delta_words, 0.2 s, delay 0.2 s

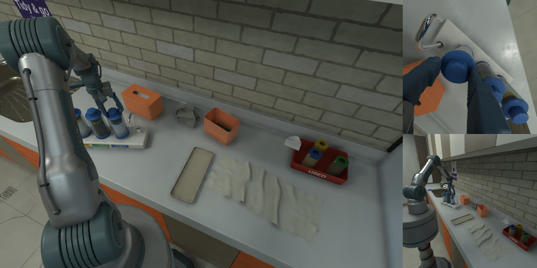R -431 691 715, 0 100 1, -93 0 -37, 56. Base. Camera 901, 1 76 65, 100 -1 0

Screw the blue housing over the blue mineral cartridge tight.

R right 11 up 1 near 13 ccw 37 B500500500
